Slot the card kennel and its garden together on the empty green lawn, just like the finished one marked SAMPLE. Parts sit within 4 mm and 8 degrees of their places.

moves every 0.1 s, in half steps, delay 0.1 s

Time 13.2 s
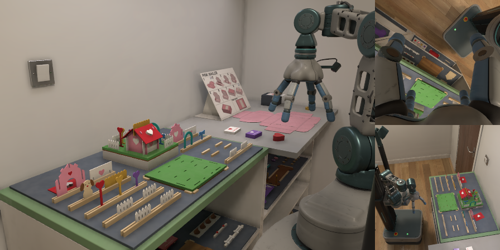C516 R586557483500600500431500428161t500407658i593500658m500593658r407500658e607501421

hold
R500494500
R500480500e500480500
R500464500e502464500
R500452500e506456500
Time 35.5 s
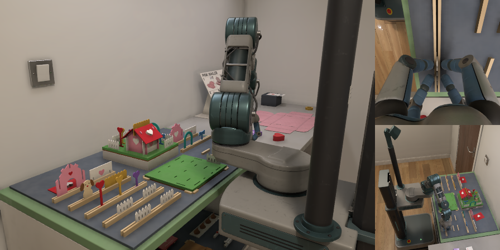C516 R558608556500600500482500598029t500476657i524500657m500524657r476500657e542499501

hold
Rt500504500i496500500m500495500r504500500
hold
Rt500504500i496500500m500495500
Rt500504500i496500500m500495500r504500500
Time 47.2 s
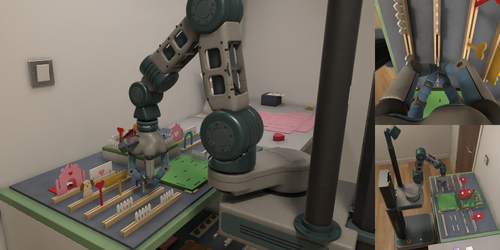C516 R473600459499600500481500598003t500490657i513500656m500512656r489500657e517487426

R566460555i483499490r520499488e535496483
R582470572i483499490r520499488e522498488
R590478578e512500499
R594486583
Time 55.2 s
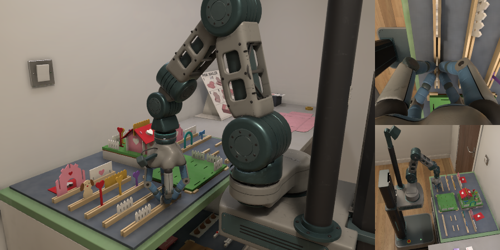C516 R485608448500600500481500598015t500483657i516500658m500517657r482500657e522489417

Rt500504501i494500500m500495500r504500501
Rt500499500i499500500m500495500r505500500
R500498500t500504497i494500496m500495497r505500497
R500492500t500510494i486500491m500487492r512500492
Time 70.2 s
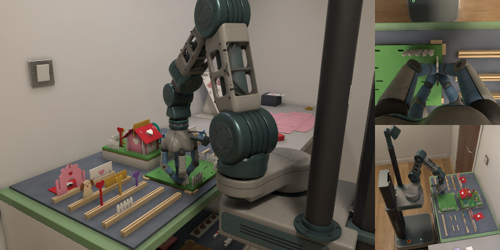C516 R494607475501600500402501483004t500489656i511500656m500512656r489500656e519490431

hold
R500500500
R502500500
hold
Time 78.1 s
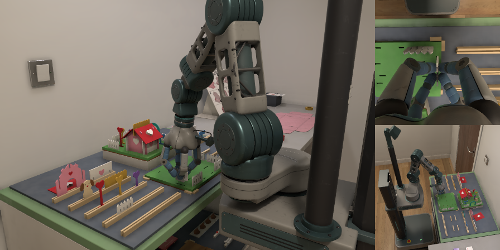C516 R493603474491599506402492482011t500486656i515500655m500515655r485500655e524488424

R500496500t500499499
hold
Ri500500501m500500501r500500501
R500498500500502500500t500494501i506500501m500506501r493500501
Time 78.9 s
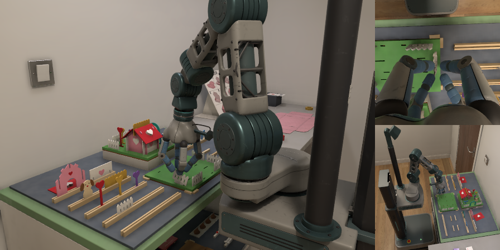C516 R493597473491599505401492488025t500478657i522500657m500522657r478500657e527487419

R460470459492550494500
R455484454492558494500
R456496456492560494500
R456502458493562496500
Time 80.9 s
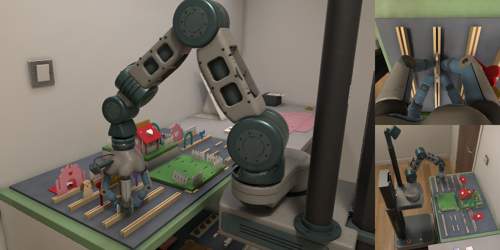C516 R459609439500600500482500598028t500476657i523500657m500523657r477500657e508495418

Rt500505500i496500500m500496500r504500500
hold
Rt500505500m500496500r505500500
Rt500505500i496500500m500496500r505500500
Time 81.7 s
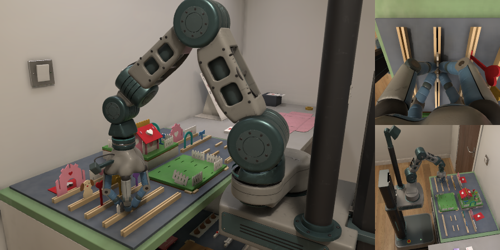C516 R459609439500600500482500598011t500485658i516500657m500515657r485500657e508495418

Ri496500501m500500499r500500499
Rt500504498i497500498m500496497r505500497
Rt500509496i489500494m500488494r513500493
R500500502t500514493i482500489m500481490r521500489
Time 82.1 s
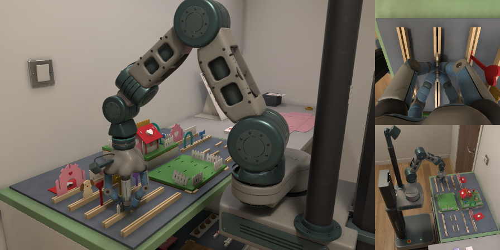C516 R459609439500600500482500598010t500485658i514500658m500514657r485500658e508495418

Rt500515492i479500487m500480489r523500487
R500496500i483500490
R500486500t500508495i490500494m500488493r514500492
R500472500t500508496
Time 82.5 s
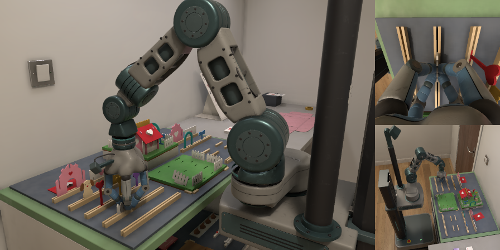C516 R459608439500600500482500598004t500488656i512500656m500511656r488500657e509494417

R502464508m500487493
R507458521
R518458547
R530462577
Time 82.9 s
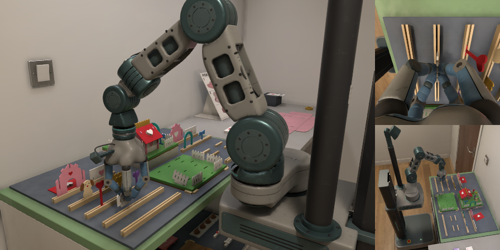C516 R460600442500600500481500598005t500488657i512500656m500511656r488500657e513491417

R538472600t500510495i488500493m500485491r516500491
R540480609t500511494i486500492m500483490r518500489
R541486611t500512493i484500491m500481488r520500488
R543490613
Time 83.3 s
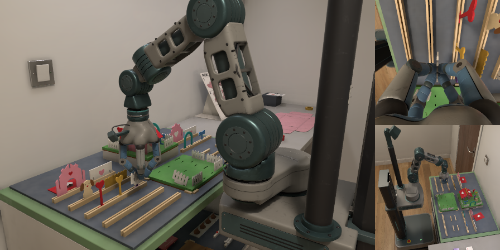C516 R468594463500600500482500598004t500488656i512500656m500511656r488500657e515490425

R544492615
R542496615m499481489
R543500613502500501500e491514560
R543502613
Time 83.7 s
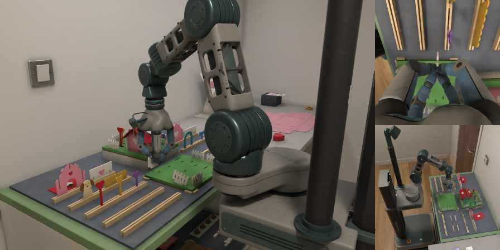C516 R476593484500600500481500598004t500488656i512500656m500511656r488500657e513491435

R543506611503500503500
R541510613503500503500
R540516609503500503500
R540520599t500508496i491501495m499487492r514501492
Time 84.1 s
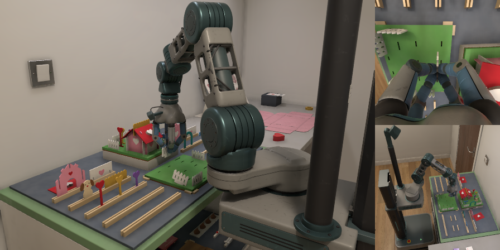C516 R486594511498600501481499598004t500488656i512500656m500511656r488500657e512495455

R532524583502500501500t500509495i489501494m499485491r516501490
R522526560502500501500t500508496i491501495m499487492r515501492
R513528534i490501494m499485491r516501491
R506526515i491501495m499486492r514501492
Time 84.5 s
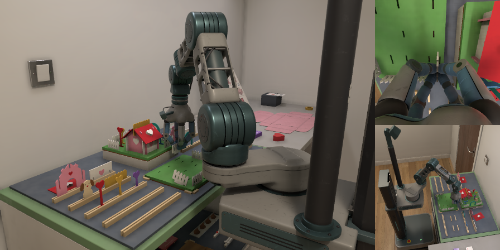C516 R493600527497600502481498598004t500488656i512500656m500511656r488500657e512499467

R501520504i491501496m499486492r515501492
Ri491501496m499486492r515501492
Ri491501496m499486492r515501492
Ri491501495m499486492r515501492
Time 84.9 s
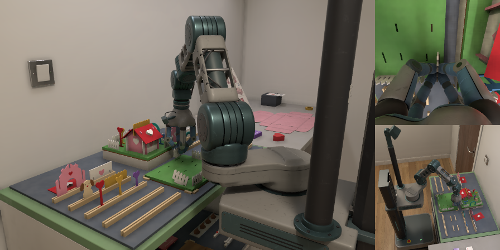C516 R493603528497600502481497598004t500488656i512500656m500511656r488500657e512500468

Ri491501495m499486492r515501492
R499502502i491501495m499485492r515501492
R497504505i491501496m499485492r515501492
R496508507500500498500i492501496m499485492r515501492
R497508505i492501495m499485491r515501491
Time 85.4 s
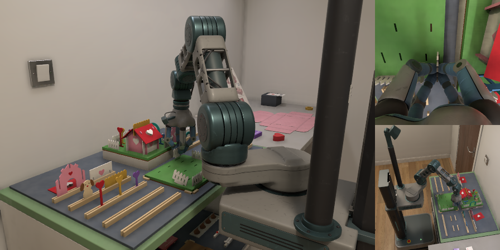C516 R493604529497600502481497598004t500488656i512500657m500511656r488500657e511501469

R499510502i491502495m498485491r515501491
R500510500i492502495m498485491r515502491
R500510500i492502496m498485492r515502492
R500510500i492502496m498485492r515502492
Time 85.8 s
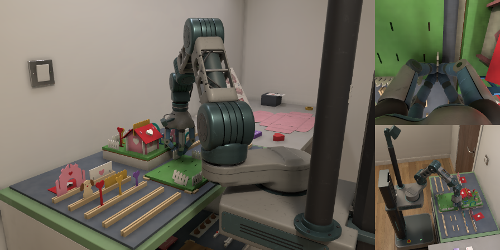C516 R492606529497600502481498598004t500488656i512500656m500511656r488500657e511501470

R500510500i492502496m498486491r515502491
R500510500i492502496m498485491r515502491
R500508500i492502496m498485491r515502491
R502506500i492502496m498485491r515502491
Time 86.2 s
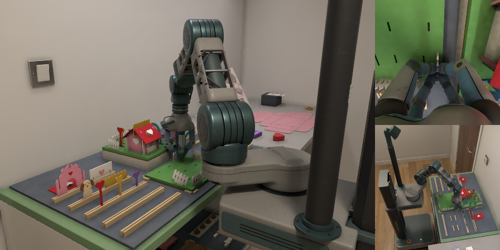C516 R492608529497600502481498598004t500488656i512500656m500511656r488500657e510502471

Rt500509495i490502495m498483490r517502490
Rt500511495i488502494m498482489r519502489
Rt500512493i486502492m498480487r521502487
R500500500i486502492m498480487r521502487
Ri487502493m498480487r521502487
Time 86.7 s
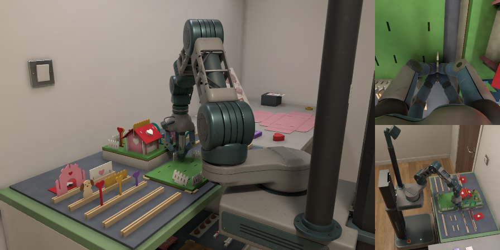C516 R492608529497600502481498598003t500489656i512500656m500511656r488500657e510502471

Ri487502493m498480487r521502487
Ri487502493m498480487r521502487
Rt500510495i489502494m498482489r518502489
R500502500t500504498i495501498m499492496r508501496
R500504500t500499500i501500500m500501500r499500500
Rt500497500i503500500m500503500r497500500
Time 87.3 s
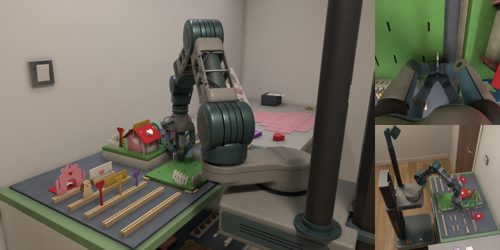C516 R492608529497600502481498598004t500488656i512500656m500511656r488500657e510502471

Rt500496500i505500500m500505500r496500500
Rt500492500i508500500m500508500r492500500
Rt500492501i508500501m500509501r491500500
Rt500495501i504500501m500505501r495500500
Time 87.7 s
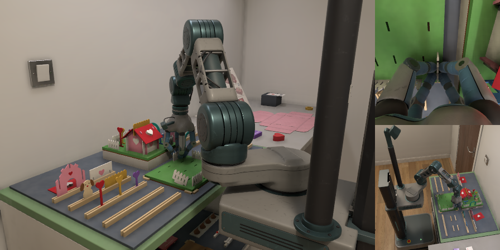C516 R492608529497600502481498598015t500483656i517500656m500517656r483500657e510502471

Rt500499501
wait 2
Rr500500501
R500498500
R500486500
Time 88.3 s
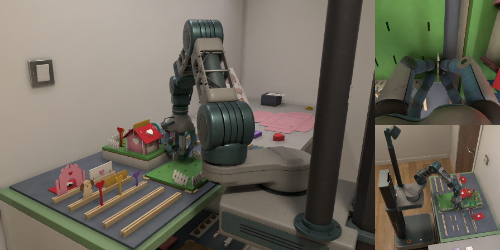C516 R492608529497600502481498598024t500479658i521500657m500522657r478500657e510502471

R500470500
R503450505
R508436515
R517432543
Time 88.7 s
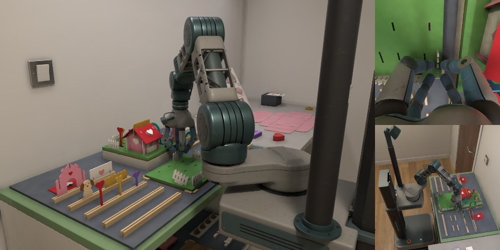C516 R493601530497600502481497598024t500479658i521500657m500522657r478500658e512499468

R529436573498500499500
R541450597497500497500
R546466608497500497500
R549482611497500497500
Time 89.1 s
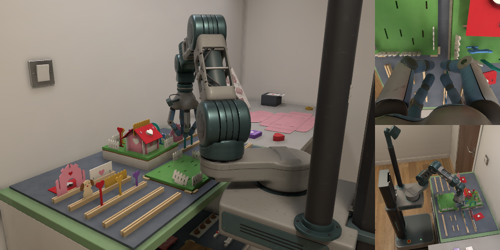C516 R499588546499600501481499598024t500479658i521500657m500522657r478500658e514501481

R550494613
R550508615e522548602
R549520611e525554599
R542538599e525556591
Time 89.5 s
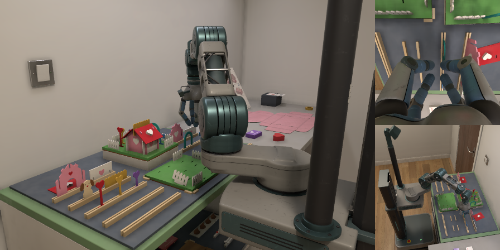C516 R510588570500600499481501598024t500479658i521500657m500522657r478500658e518510502

R535554582
R522560552
R510558522
R501546504
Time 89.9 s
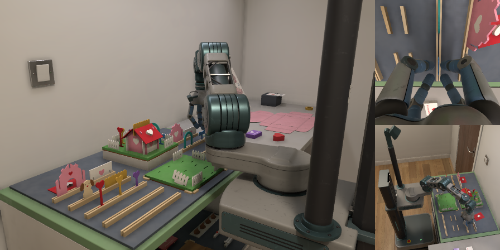C516 R516597584500600499481501598024t500479658i521500657m500522657r478500658e522518514

R500534500
R500518500
R500508500
hold
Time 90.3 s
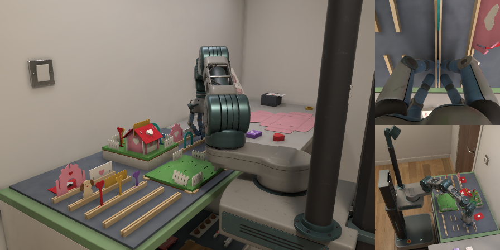C516 R517604585500600500481500598024t500479658i521500657m500522657r478500658e522521515

hold
Rt500504500i497500500m500497500r504500500
Rt500505500i495500500m500496500r506500500
Rt500505500i495500500m500496500r506500500
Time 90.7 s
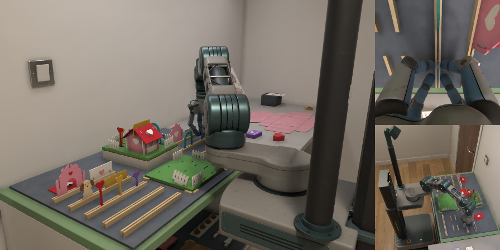C516 R516605585500600500481500598019t500482658i519500657m500520657r481500658e522521515

Rt500505500i495500500m500496500r506500500
Rt500505500i495500500m500496501r506500500
Rt500506500i495500500m500496501r506500500
Rt500502500i499500500m500495500r506500500
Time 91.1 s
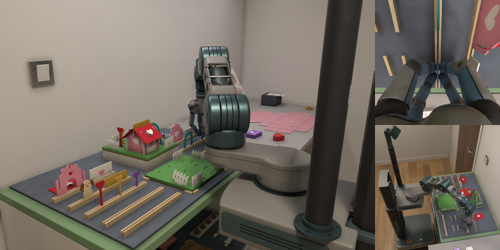C516 R516605585500600500481500598010t500487658i515500658m500516658r487500658e522521515

R500498500t500503498i496500498m500496498r505500497
R500494500t500508495i487500493m500488493r512500492
R500482500t500513492i480500488m500481488r519500487
R500470498t500514492i479500487m500480487r521500486
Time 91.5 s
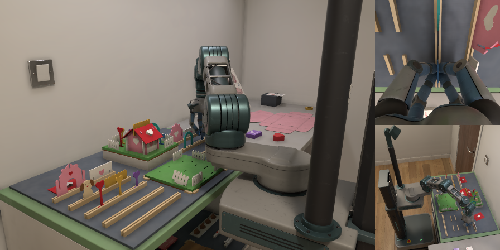C516 R516604584500600500481500598006t500489657i512500657m500513657r489500657e522521515

R498456490i482500489m500481488
R496446476t500512494m500482489r520500488
R489444443t500511493i485500491
R484448407t500509494
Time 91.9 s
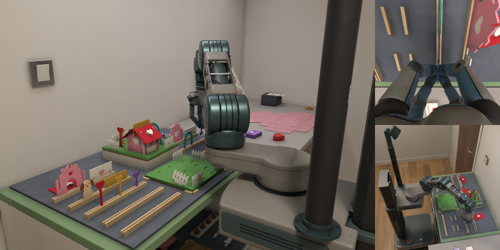C516 R516594581500600500481500598001t500493655i509500655m500513656r490500657e521516511

R480456381
R478468374i486500492e482446383
R477480372e486452380
R479486369e491454383
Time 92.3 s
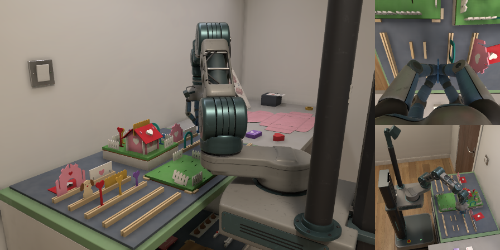C516 R511586557500600501481499598002t500491655i510500655m500513656r490500657e518503490

R479490369e494460388
R479494369e497464385
R476500368
R478504367
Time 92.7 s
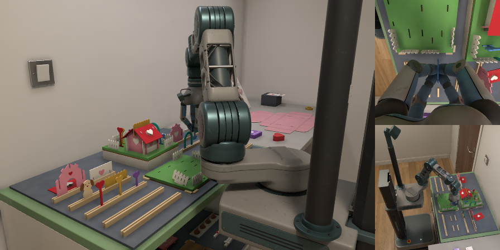C516 R506584525500600501481499598003t500490656i511500656m500512656r490500657e517493458

R479512369t500512494m499481489
R477516372
R479524377
R481534385
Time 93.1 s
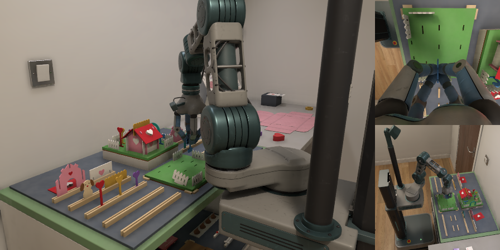C516 R502587498500600501481499598003t500490656i511500656m500512656r490500657e520488437

R485540411
R491542440
R494538469t500513492m499482489
R497532488
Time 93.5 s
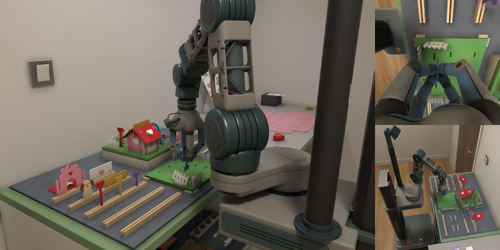C516 R499596484500600500481500598003t500490656i512500656m500512656r490500657e521488430

R500520498
hold
hold
hold
R502500500
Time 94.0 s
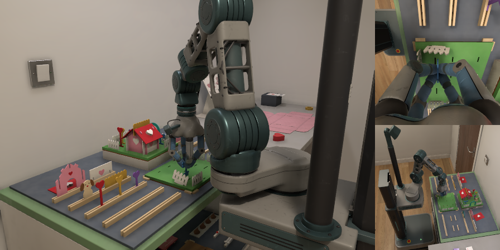C516 R499599483500600500481500598003t500490656i512500656m500512656r490500657e521488432

R506502499500502500500
R508504498
R508506498
R506508499
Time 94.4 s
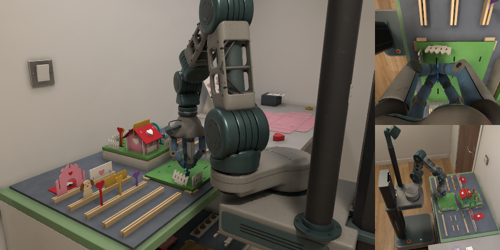C516 R500599483500600500482500598003t500490656i512500657m500512656r490500657e521488432

R504510499
R502510500t500514491m499482489r518500489
R500510500
R500510500
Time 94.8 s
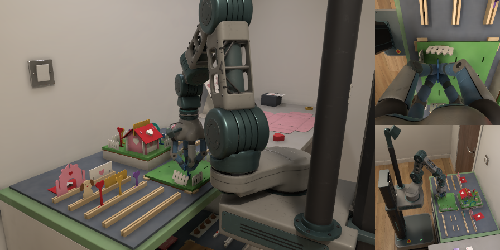C516 R501601483500600500482500598003t500490656i512500656m500512656r490500657e521488432

R500510500
R500512500
R500512500
hold
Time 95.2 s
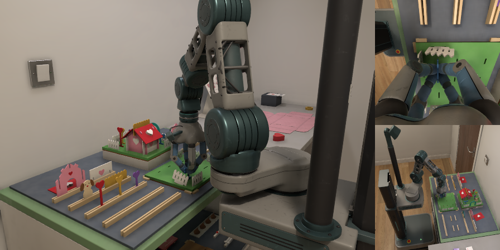C516 R501604483500600500482500598003t500490656i512500656m500512656r490500657e520489434

Rm499483490
hold
hold
R500500500
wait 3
Rt500510495i489500494m500489494r512500494
R500502500t500502499i497500499m500497499r503500499
Rt500498500i501500500m500502500r498500500
R500504500t500497500i504500500m500504500r496500500
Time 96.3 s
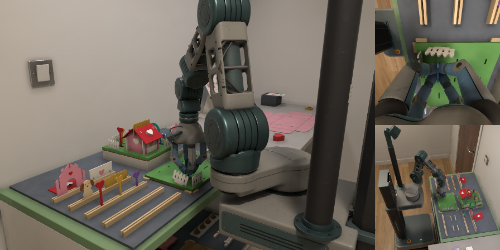C516 R501604483500600500482500598005t500489656i512500657m500513657r489500657e520489434

Rt500494500i507500500m500507500r492500500
Rt500488500i511500500m500511500r487500499
Rt500489501i510500500r490500500
Rt500494501i505500500m500504500r495500500
